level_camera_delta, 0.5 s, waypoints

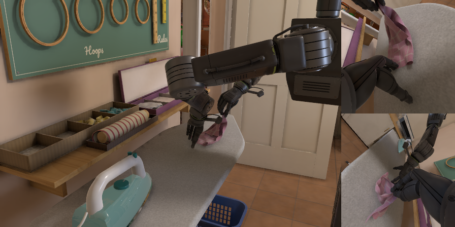R 225 379 1185, -37 92 15, -62 -13 -77, 0, tips 11 37 104, 22 40 105, 2 40 106, -10 38 102, -23 40 92. L 91 466 1085, -27 96 -10, -17 -15 -97, 80, tips 13 7 104, 18 -86 105, 3 -85 105, -11 -86 102, -23 -85 87. Base. Camera 1366, 0 30 95, 100 0 0

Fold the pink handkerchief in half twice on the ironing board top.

R500500500t504518492i495491496m502492496r500501500l500501500 L495502510500500500499t500500500i500501500m500500500r500501501l500500500 B500500500
